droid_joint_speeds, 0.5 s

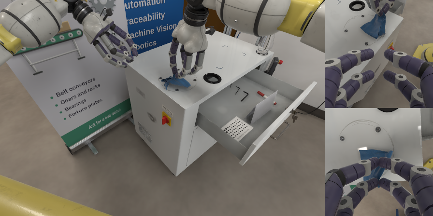R joints 103 -3 -97 55 -76 81 13, 838 130 952, 12 13 -98, -71 -69 -17, 0, tips 29 -9 233, 29 10 233, -29 12 236, -29 -13 237. L joints 80 49 -64 68 -60 90 -159, 828 399 981, 1 -71 -70, -100 -1 0, 22, tips 30 24 234, 29 -24 235, -29 -24 235, -29 24 235. Torso joints 535. Camera 149 23 1401, 67 20 -71, 29 -96 0

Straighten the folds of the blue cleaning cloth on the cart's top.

[-0.01, 0.09, -0.01, 0.16, -0.01, 0.02, -0.10, 1.00, 0.000, 0.000, 0.000, 0.000, 0.000, 0.000, 0.000, 0.000, 0.000, 0.000, 0.000, 0.000, 0.00, 0.00, 0.00, 0.00, 0.00, 0.00, 0.00, 0.89, 0.000, 0.000, 0.000, 0.000, 0.000, 0.000, 0.000, 0.000, 0.000, 0.000, 0.000, 0.000, 0.000]
